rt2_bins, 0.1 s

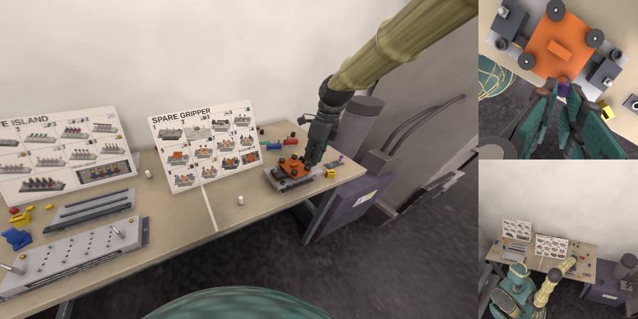R 599 -263 146, 0 -1 -100, 65 -76 1, 13. Base. Camera 136 0 502, 78 1 -63, 1 -100 0

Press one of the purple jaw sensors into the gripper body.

0 119 143 129 129 128 132 255 128 128 128
